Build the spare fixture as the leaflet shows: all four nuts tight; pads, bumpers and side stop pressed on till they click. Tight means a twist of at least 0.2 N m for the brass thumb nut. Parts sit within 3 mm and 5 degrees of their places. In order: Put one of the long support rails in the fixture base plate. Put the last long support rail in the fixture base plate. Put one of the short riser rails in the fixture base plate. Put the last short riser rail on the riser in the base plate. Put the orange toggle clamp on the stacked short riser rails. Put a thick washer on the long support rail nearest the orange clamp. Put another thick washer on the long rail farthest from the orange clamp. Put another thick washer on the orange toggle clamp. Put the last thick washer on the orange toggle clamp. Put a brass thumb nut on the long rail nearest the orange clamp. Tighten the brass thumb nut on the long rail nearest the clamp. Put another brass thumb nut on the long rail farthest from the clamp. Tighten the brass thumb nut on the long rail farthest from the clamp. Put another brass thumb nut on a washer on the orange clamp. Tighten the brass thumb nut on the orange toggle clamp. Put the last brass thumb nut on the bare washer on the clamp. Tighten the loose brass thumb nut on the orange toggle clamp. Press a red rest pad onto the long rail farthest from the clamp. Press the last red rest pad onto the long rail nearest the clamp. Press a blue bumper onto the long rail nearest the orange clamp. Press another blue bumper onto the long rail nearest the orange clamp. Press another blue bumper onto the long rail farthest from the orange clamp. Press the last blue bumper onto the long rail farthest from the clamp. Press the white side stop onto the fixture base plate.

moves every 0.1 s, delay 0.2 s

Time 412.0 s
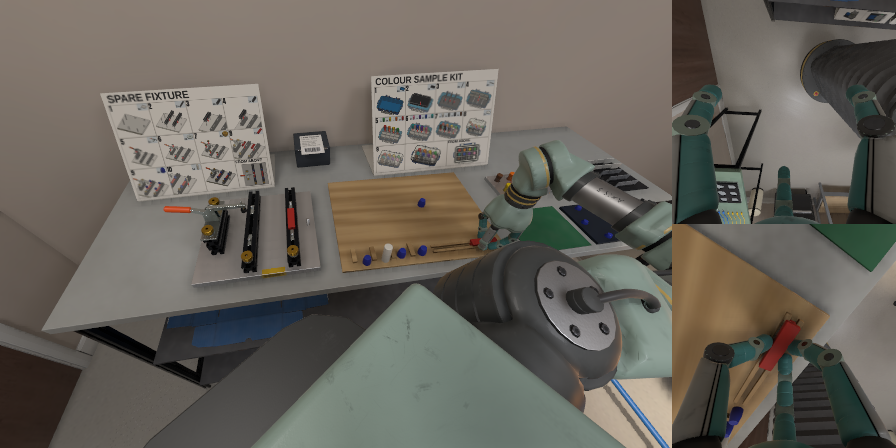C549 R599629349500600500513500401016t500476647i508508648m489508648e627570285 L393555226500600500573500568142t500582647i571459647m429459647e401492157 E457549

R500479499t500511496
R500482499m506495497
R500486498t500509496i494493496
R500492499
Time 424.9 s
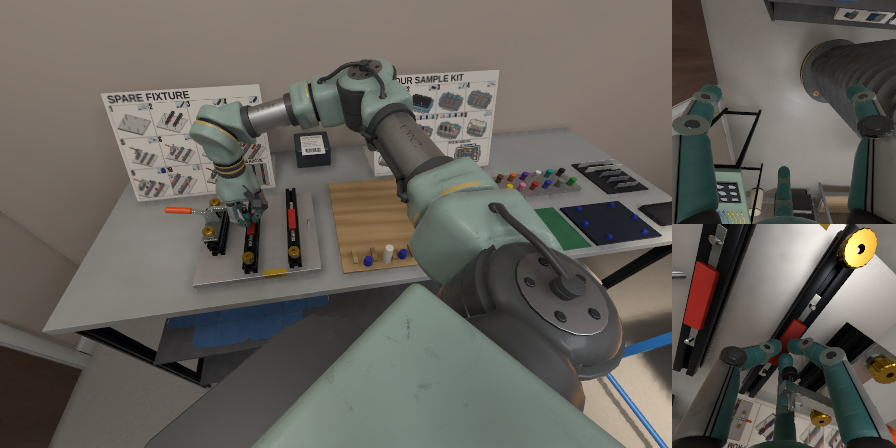C549 R447618359500600500402500481014t500486647i513509648m488510648e517542358 L393556226500600500573500568142t500582647i571459647m429459647e402493155 E457549

R501498500i505502499
hold
R502498500
R508493501
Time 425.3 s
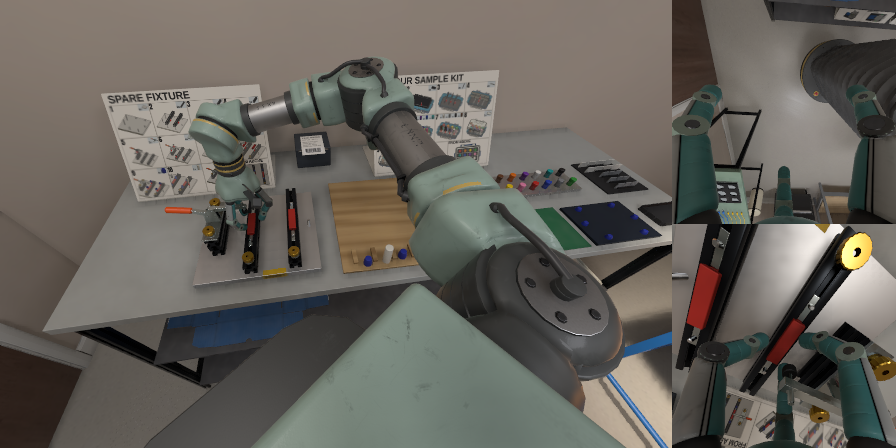C549 R447617359500600500402500481041t500471647i524514647m476515647e517542358 L393556226500600500573500568142t500582647i571459647m429459647e402493156 E457549

R516488503
R528485506
R540486509
R552488512
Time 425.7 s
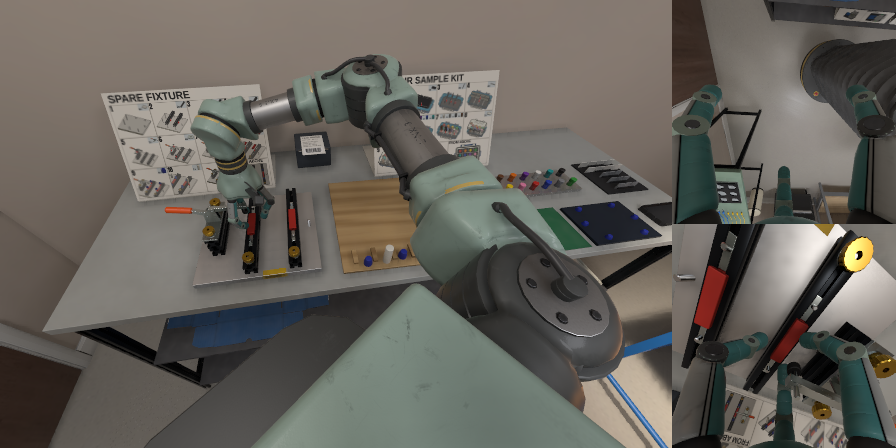C549 R451615360500600500402500481042t500471647i525514647m475515647e522540359 L393556226500600500573500568142t500582647i571459647m429459647e402493156 E457549

R559491514t500504500i497498500m503498500
R562493514t500506498i492495497m508495497
R563494514t500503500i497498500m503498500
R563495514t500507498i492495497m509495497
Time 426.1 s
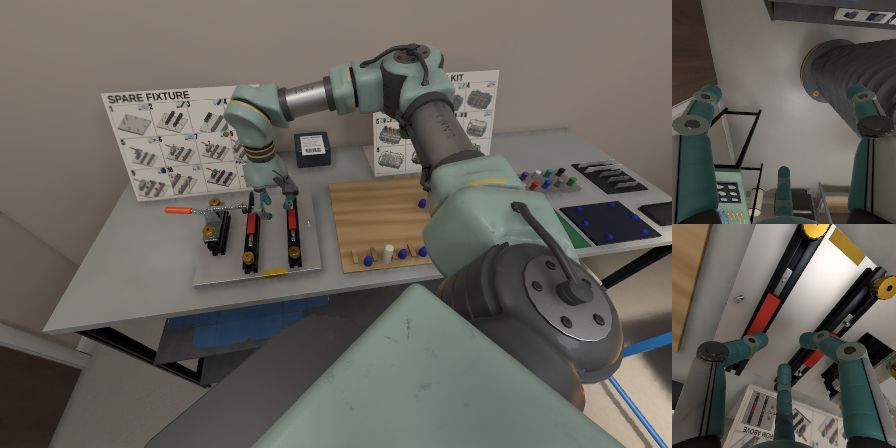C549 R469611365499600500402499481039t500473647i523514647m476514647e542538361 L393556226500600500573500568142t500582647i571459647m429459647e402493156 E457549

R563496514t500499501i502501501m499500501
R562498514m497501501
R562499513t500497501e552503485
R563500513
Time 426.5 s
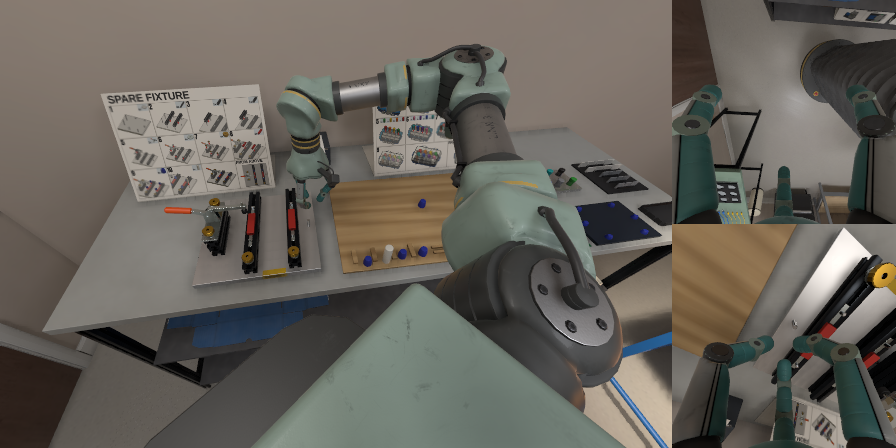C549 R489610369499600500402499481026t500478646i518510645m483510645e558539359 L393556226500600500573500568142t500582647i571459647m429459647e401493156 E457549

R563500513
R563501513
R563501513
R562503513
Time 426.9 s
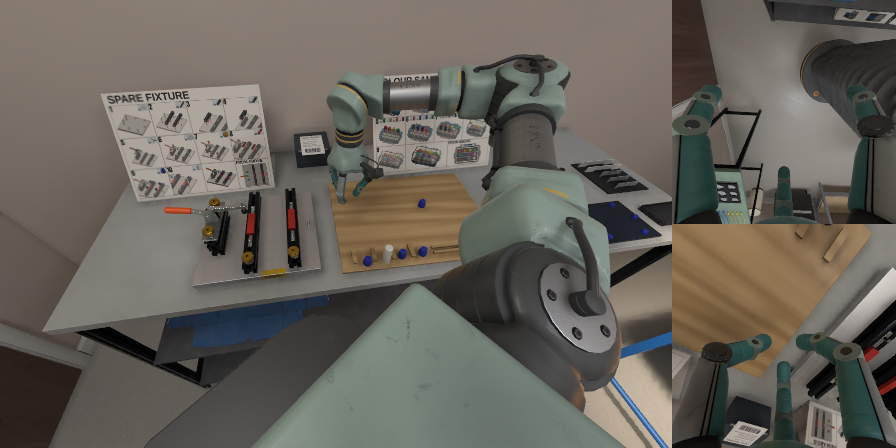C549 R512610375499600500402499481034t500475647i521512646m478512647e579541352 L393556226500600500573500568142t500582647i571459647m429459647e401493156 E457549

R562504513
R561505513
R561506513
R557507512
